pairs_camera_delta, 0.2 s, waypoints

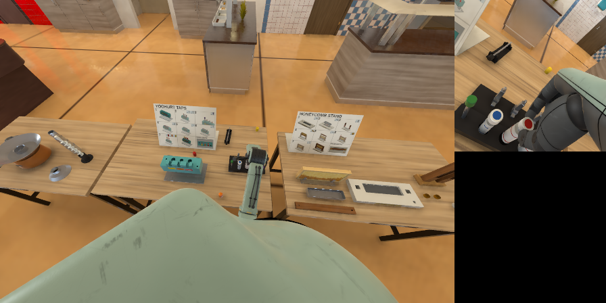R 129 51 913, 0 57 82, 15 -81 56, 7, tips 19 37 148, 21 75 149, 8 52 86, -13 48 76. Base. Head 53 55. Camera 902, 0 -57 -82

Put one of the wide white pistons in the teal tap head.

position x=-8 y=-27 z=-39 rotation rx=-0.5 ry=-1.0 rz=-1.4 grip=-7 thumb thumb_x=+1 thumb_y=+14 thumb_z=-4 index index_x=+2 index_y=-12 index_z=-4 middle middle_x=+0 middle_y=+0 middle_z=-4 ring ring_x=+0 ring_y=+0 ring_z=-2 | base forward=+0 left=+0 turn_left=+0.0 | head pan=-0.2 tilt=+0.0
